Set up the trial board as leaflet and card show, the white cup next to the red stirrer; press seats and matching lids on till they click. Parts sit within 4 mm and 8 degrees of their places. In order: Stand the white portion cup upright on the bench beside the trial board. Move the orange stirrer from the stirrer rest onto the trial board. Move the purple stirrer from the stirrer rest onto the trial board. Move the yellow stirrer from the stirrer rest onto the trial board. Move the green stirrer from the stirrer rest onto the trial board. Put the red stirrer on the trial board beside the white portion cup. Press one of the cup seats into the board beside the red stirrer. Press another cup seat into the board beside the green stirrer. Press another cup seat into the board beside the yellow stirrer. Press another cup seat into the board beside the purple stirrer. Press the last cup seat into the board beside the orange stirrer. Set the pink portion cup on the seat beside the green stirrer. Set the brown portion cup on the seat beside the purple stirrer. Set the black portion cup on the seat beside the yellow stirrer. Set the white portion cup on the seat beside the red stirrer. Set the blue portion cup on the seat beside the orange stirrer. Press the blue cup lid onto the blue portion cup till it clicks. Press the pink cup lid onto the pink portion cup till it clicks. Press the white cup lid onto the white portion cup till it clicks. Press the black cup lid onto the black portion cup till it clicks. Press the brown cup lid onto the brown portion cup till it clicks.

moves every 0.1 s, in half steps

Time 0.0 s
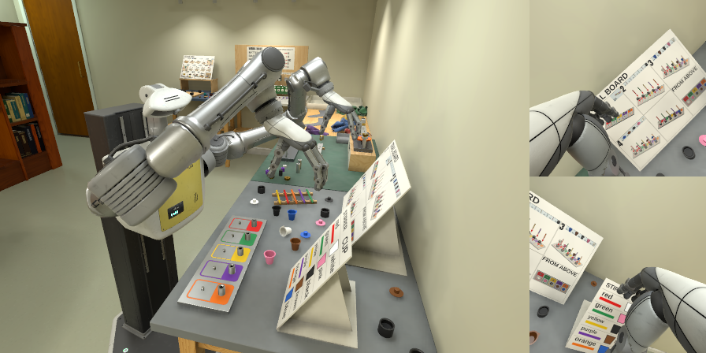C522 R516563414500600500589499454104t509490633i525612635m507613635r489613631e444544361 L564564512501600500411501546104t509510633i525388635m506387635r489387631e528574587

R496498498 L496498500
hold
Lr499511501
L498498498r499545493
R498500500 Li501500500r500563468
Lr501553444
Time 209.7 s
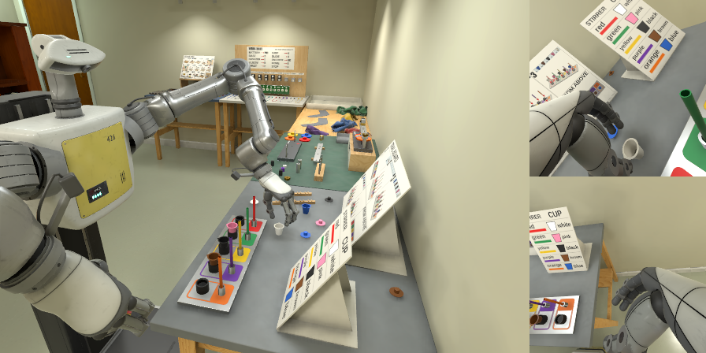C522 R444581340491572569576550458048t513519635i526583635m507583636r489544571e342527304 L512621462512599502421508561048t513482635i525417636m507417635r489456572e472520545

hold
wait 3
L498498500
hold
hold
hold
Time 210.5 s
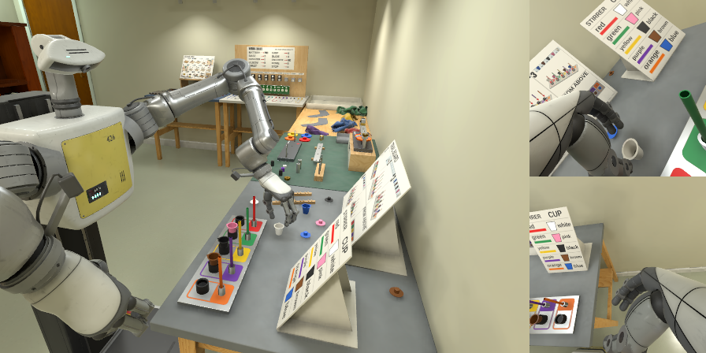C522 R444581340491572569576550458048t513519635i526583635m507583636r489544571e342527304 L512621461512599502421508561048t513482635i525417636m507417635r489456572e472520545

L496518500498500500500
L494536500
L492542500
L494532502
L496518502
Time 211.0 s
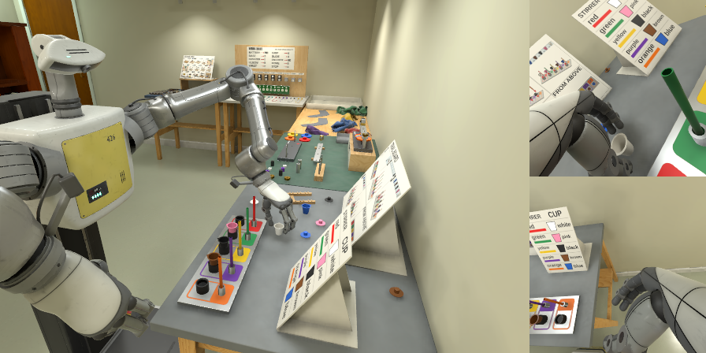C522 R444581340491572569576550458048t513519635i526583635m507583636r489544571e342527304 L511628461512599502421508561048t513482635i525417636m507417635r489456572e475526544

hold
hold
hold
Lt501494500i500504500m500504500
Lt502490500i500507500m500507500
Lt501493500i500510500m500510500
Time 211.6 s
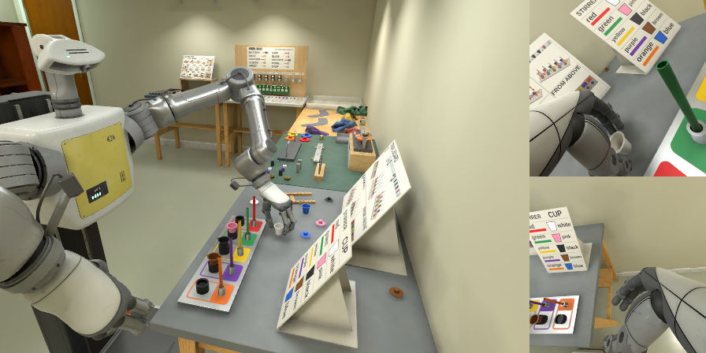C522 R444581340491572569576550458048t513519635i526583635m507583636r489544571e342527304 L511629461512599501421509561039t514476635i525421636m507421635r489456572e475527544

Lt501494500i500505500m500505500
Lt501495500i500505500m500505500
Lt500495499m500502499
Lt501485495i499509498m499508497r500500497
Lt500499500i500502500m500502500r500500499
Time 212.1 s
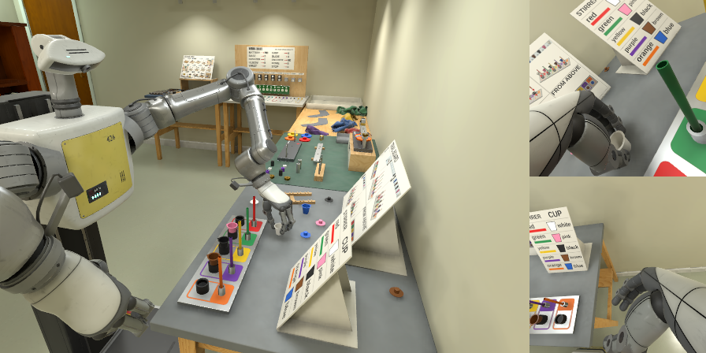C522 R444581340491572569576550458048t513519635i526583635m507583636r489544571e342527304 L511629461512599501421509561021t516467633i525430635m507429635r489456571e475527544

L498482502498496500500t500498500i500502500m500502500
L500454502498490500500t500491498i500504499m500506499r500500498
L500430502500480500500t501484495i499507498m499508497r500500497e486454495
L498418500502468500500t500489497i499505499m500505498r500500497e485446489
L496416498502462500500t500492498i499504499r500500497e487450481
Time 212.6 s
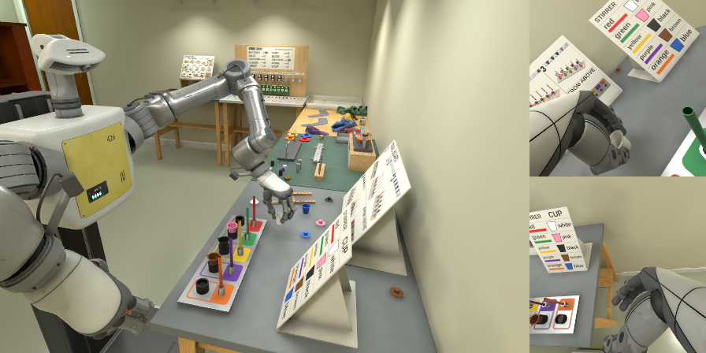C522 R444581340491572569576550458048t513519635i526583635m507583636r489544571e342527304 L511617461512599502414509550018t516465633i525432635m506430635r489456567e472519544

L494416498500460500500t500495499i500503499m500504499r500500497e487452479
L490424500500458500500t499497499i500502499m500503499r500500497
L478432507502458500500t499498500i500501500m500502500r500499498
L466444512502458500500t499498500i500500501
L459454516502460500500t499499500m500501500r500499501
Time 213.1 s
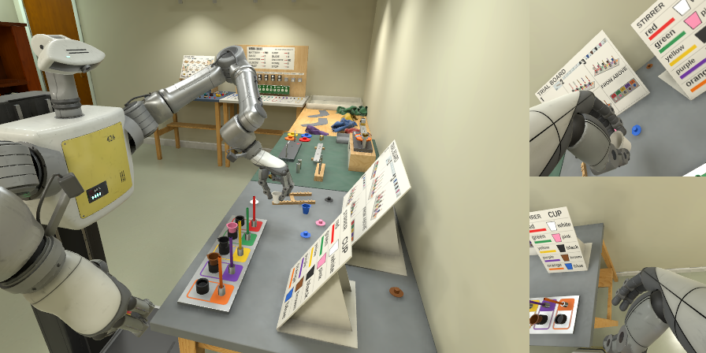C522 R444581340491572569576550458048t513519635i526583635m507583636r489544571e342527304 L508600462510599506402509519020t516467634i526432635m507430635r489456564e469508540

L451468518502460500500t499499500i500499500r500500502
L441480521502458502500t499499499r500500503
L433496523502458502500t499499499r500501503
L431506523502458500500t499499500e508486454
L433516523502460500500m500501500r500500502e512494445
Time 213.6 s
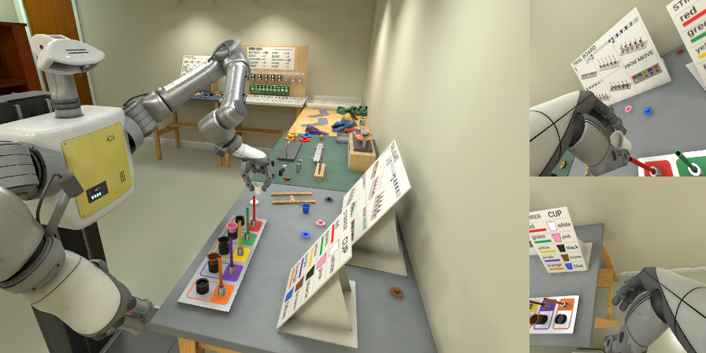C522 R444581340491572569576550458048t513519635i526583635m507583636r489544571e342527304 L492595467507599509402509480021t516468634i526431635m507430635r489456567e468503532

L439524519502458502500t500498500i500501500r500500501
L449534516502458502500t500498500
L460546512502458502500m500502499
L472558509502458502500
L482570507500458502500
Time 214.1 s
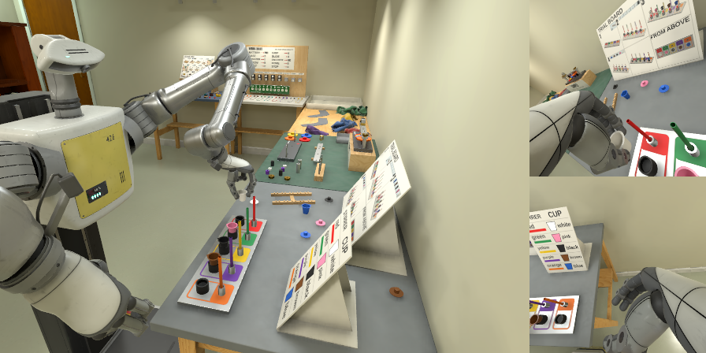C522 R444581340491572569576550458048t513519635i526583635m507583636r489544571e342527304 L480605471503599512416509446021t515468635i526432635m507430635r489456568e475508519

L490572504500462500500r500500501
L494566504500468500500
L496546502500478500500m500501500e517538469
L496522502
hold
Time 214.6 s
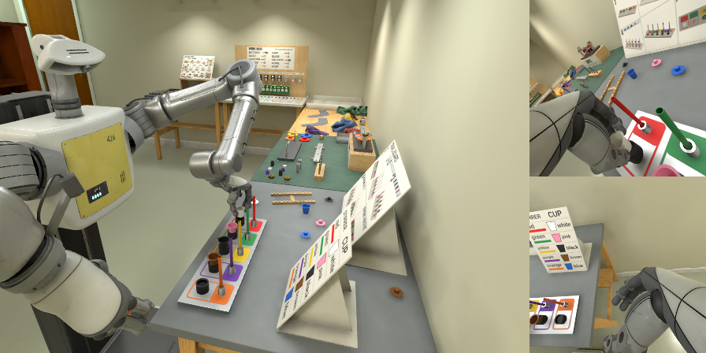C522 R444581340491572569576550458048t513519635i526583635m507583636r489544571e342527304 L479619471500599512431509428021t515468635i526432635m507429636r489456569e480519510

hold
hold
hold
L500504500502500504500
L498512500r500500501
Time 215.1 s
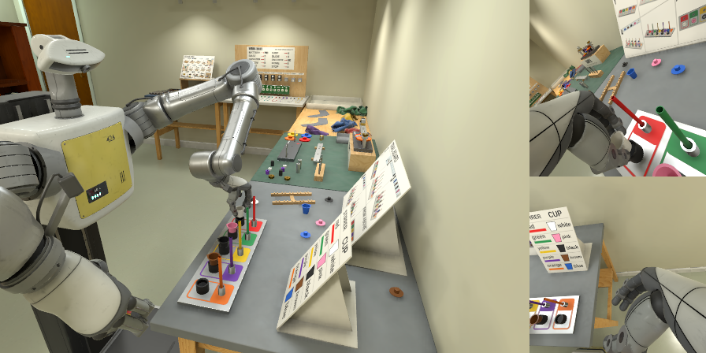C522 R444581340491572569576550458048t513519635i526583635m507583636r489544571e342527304 L479619471499599512431508428021t515468635i526432635m507429636r489456569e480519510

L498516500502500504500
L498516502
L498512502
L496510502
hold
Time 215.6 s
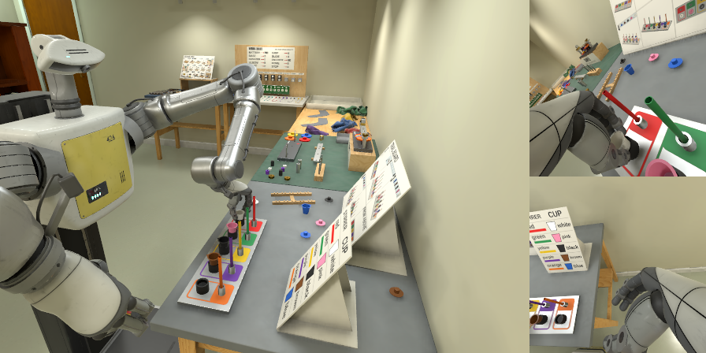C522 R444581340491572569576550458048t513519635i526583635m507583636r489544571e342527304 L479623471497599514431508428021t515468635i526432635m507429636r489456570e482522509

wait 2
Lt500499500m500501500
Lt500499500m500501500
Lt500501500i500499500m500499500
hold
Lt500502500i500498500m500498500
